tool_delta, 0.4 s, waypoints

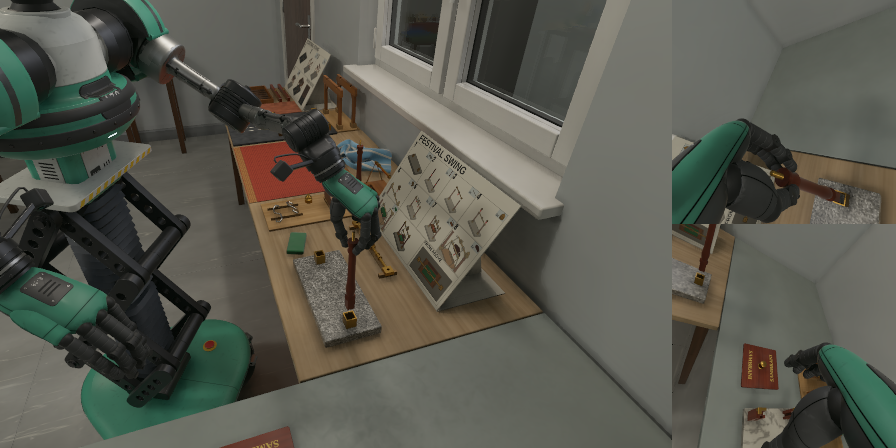R -305 439 334, 0 100 0, 99 0 -15, 96, tips 15 -12 123, 21 106 124, 4 106 125, -13 107 122, -28 104 102. L 36 456 582, 1 100 0, -87 1 49, 12, tips 15 -32 124, 24 -59 125, 6 -60 125, -10 -43 56, -22 -42 51. Base. Camera 697, 1 58 82, 100 -1 0

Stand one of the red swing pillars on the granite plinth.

R500500500 L501499516500501500488t502481493i498511497m500510496r500500500l500500500 B500500500
